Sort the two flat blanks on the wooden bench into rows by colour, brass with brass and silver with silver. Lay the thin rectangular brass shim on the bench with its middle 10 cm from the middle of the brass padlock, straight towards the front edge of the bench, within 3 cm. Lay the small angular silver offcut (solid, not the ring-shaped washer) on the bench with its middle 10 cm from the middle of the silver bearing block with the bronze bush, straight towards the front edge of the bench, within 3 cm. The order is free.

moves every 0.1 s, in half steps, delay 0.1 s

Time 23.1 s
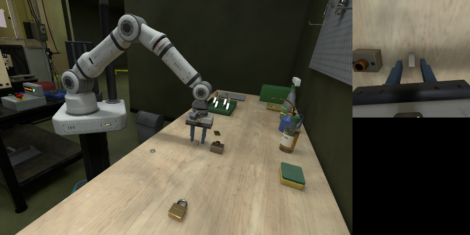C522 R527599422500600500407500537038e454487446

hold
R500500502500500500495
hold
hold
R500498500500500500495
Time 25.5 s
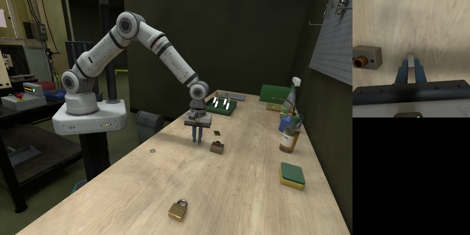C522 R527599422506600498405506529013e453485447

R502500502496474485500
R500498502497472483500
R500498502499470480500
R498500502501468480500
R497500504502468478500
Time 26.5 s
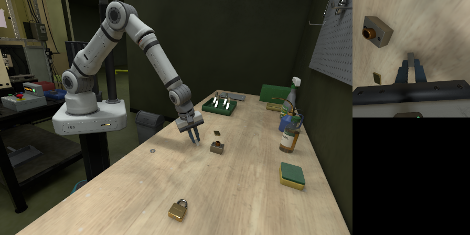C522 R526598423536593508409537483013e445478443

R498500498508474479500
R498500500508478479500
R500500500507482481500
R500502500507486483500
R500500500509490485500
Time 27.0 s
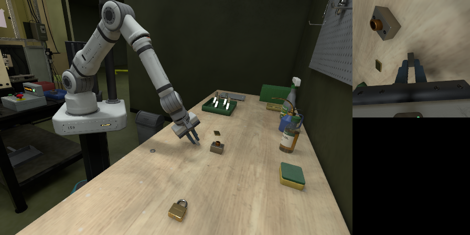C522 R525598423551583524424556466013e443479437

R498502500509496485500
R498502500506498487500
R498500500504500490500
R500500500503500492500
R500500500503500494500
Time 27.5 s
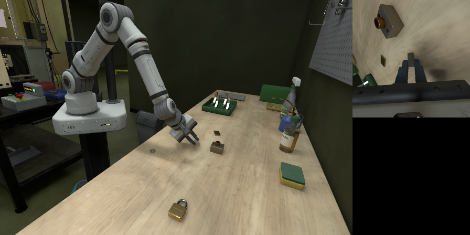C522 R525598423559574531434567467013e443481433

R500500500503500496500
hold
hold
R500500500500500500515
R500500500500500500505
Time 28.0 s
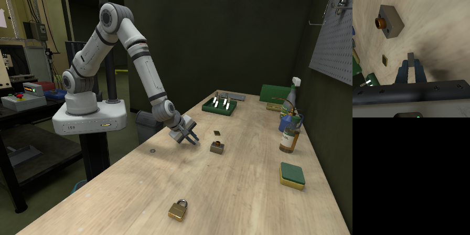C522 R525598422561572532435569468013e443481432

hold
hold
hold
hold
R498500500
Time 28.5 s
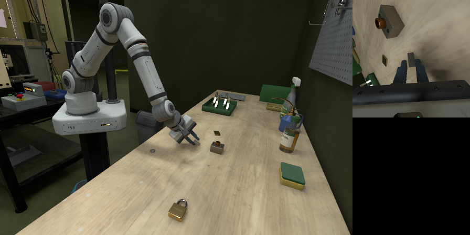C522 R525598423561572532436569468018e443481432

R496500499
R494500497
R492500497
R492500497
R492500497
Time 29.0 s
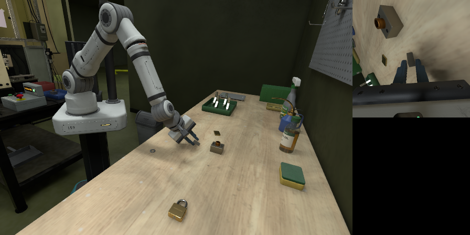C522 R524598422561572532436569468018e443481432

R492500497
R492500497
R494500497
R494498497
R494498497
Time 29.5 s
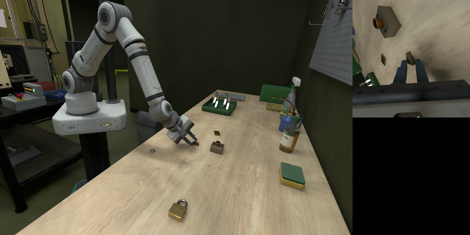C522 R522598421561572532436569468018e442481431

R496498497
hold
hold
R500496500
R498494500
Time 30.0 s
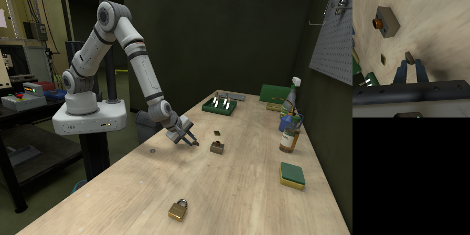C522 R522598421561572532435569468018e441480431

R494488497
R492484497500500502500
R492478497497500506500
R494474499497500508500
R498468502494500511500
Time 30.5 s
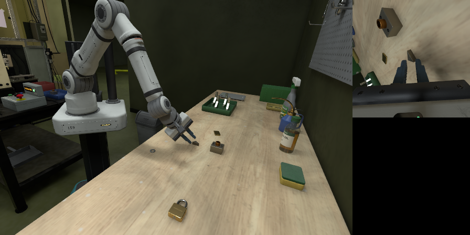C522 R520594420560574531434567467018e439478432

R505466507494500513504
R514468513491500517500
R523474520491500519509
R530476524488500520500
R534482528488500520504
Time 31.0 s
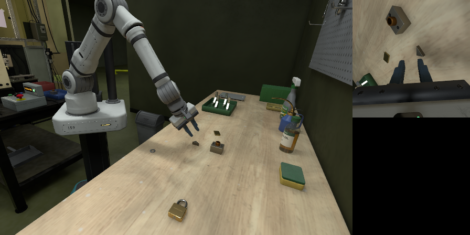C522 R524587423549583526425555463027e437473439

R536486529490502523500
R536490529490506523504
R537492531488512524500
R539492533488514524505
R539496533490516525500
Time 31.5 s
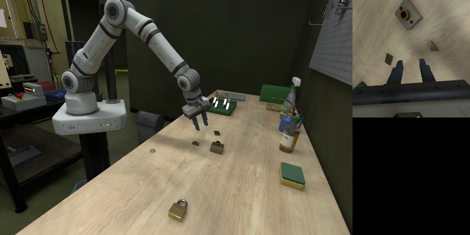C522 R533584431532594515414535462039e443474447

R539500531492520525504
R539504531492522523500
R539504533492522521500
R537506533493522519500
R537506533495522519500
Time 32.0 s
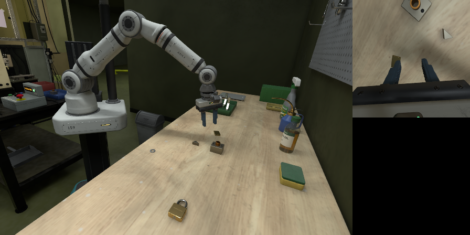C522 R544584439513599504404514476044e453483454

R535510532497522518500
R531512530498522514503
R528514525498520510500
R526514523501520506500
R523518520501518504500
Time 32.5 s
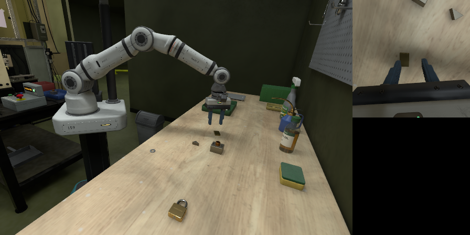C522 R551586446501600500400501493044e463496459

R520520516500514500503
R514518513500510500503
R510514510500506498500
R507512507500504500500
R503508505
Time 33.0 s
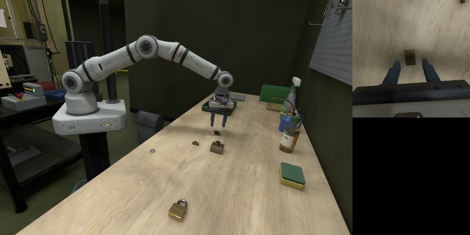C522 R556591450500600500400500505047e468503461

R502504502
hold
hold
R500502500500500500495
R500506500
R502510500
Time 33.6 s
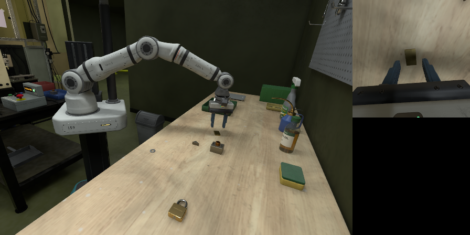C522 R556593450500600500400499506044e468505461

R502516500
R502520500
R500524500
R500522500
R500522500
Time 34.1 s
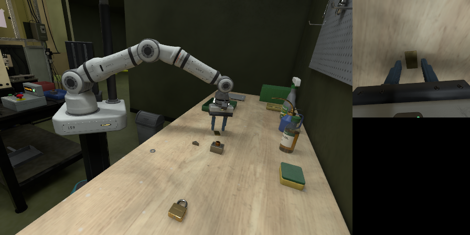C522 R557597450499600500400499506042e469507461

R500522500
R498520500
R498514500
R500506500
R500502500
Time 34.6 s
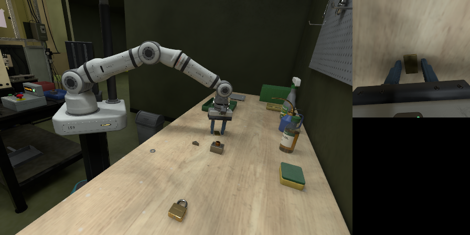C522 R556602450499600500400499506042e470509461

R500502500
hold
hold
R500502500500500500492
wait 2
R500502500500500500492
hold
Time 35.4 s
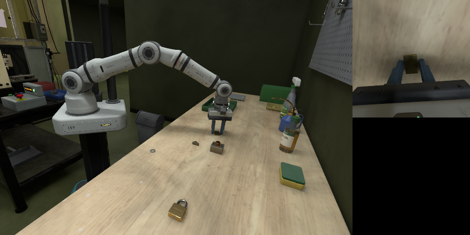C522 R556602450500600500400500506034e470509461

R500502500500500500492
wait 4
R500498500
R500496500
R500488500
R500482500
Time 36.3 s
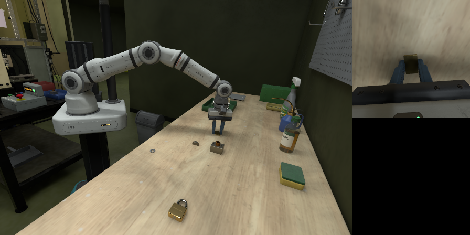C522 R556602450500600500400500506027e470509461

R498476498
R495474495
R490470490
R485468483
R480470476
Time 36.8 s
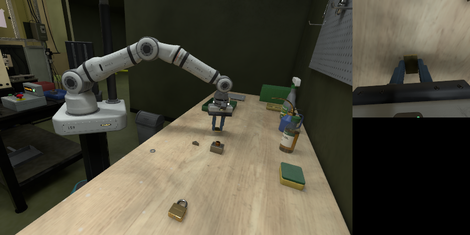C522 R556596449500600500400500506027e468505461

R477472470
R470478464500502500500
R466482460500506500500
R465484455500508500500
R466484451500508502500
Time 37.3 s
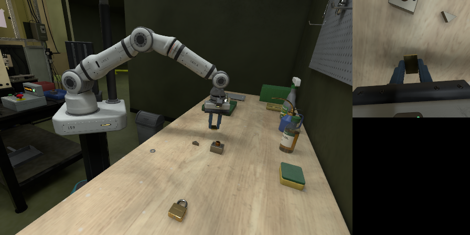C522 R549590441500600500400500508027e463496457

R463488447500508502500
R461492443500508500500
R460492440500508500500
R458494440500508500500
R456494438500508500500
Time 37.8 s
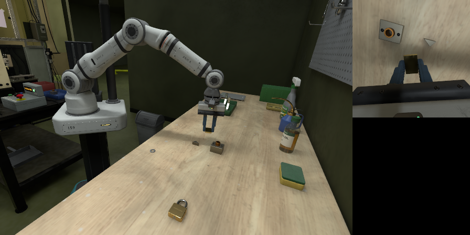C522 R538587426500600501401500515027e457490450

R452496435500510500500
R450496435500510502500
R452498435498510502500
R452500435498508500500
R452498435500508500500
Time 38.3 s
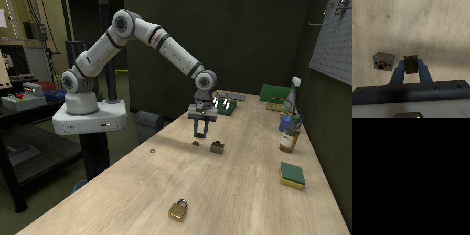C522 R526587409500600500403500524027e451485442

R450500437500510500500
R450502437500510500500
R450504435500510500500
R451504433500510500500
R455506431500510500500
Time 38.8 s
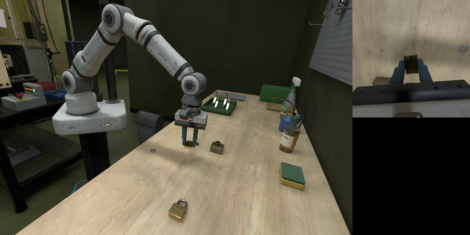C522 R513587392500600501405500532027e444482434

R455504433500510502500
R455504433500510502500
R454504435498508500500
R456504436498508500500
R456504438500508500500
